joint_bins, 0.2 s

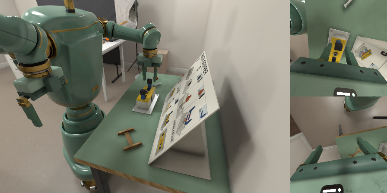R joints 36 132 -26 144 -83 74 -172, 287 -379 973, 0 0 -100, 0 100 0, 110. L joints 90 14 -72 98 129 -134 40, 480 21 916, 0 0 -100, 100 0 0, 43. Torso joints 231. Base. Camera 659 -643 1254, -25 80 -55, 96 29 -1

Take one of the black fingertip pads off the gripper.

128 128 128 128 128 128 128 255 124 129 128 128 123 129 124 93 128 128 128 128
